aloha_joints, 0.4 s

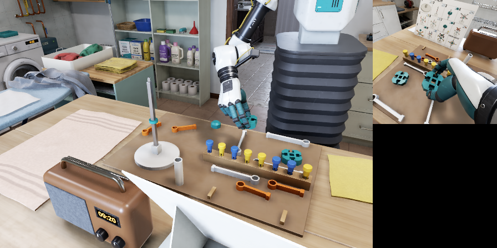R joints -5 29 121 38 -68 33, 436 -250 126, 6 47 -88, 99 -13 0, 52, tips 15 13 124, 24 80 125, 7 80 125, -10 42 56, -22 42 51. Torso joints 463. Base. Camera 1229 -232 553, -84 -23 -49, -24 97 -4
[-0.080, 0.514, 2.120, 0.669, -1.186, 0.579, 0.54, 0.015, 0.013, 0.124, 0.024, 0.080, 0.125, 0.007, 0.080, 0.125, -0.010, 0.042, 0.056, -0.022, 0.042, 0.051, 0.463, 0.000, 0.000, 0.000]

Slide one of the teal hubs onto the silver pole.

[0.000, 0.996, 2.039, 1.057, -1.033, 0.706, 0.39, 0.016, 0.030, 0.122, 0.023, 0.067, 0.123, 0.006, 0.075, 0.125, -0.011, 0.042, 0.057, -0.021, 0.041, 0.051, 0.463, 0.000, 0.000, 0.000]
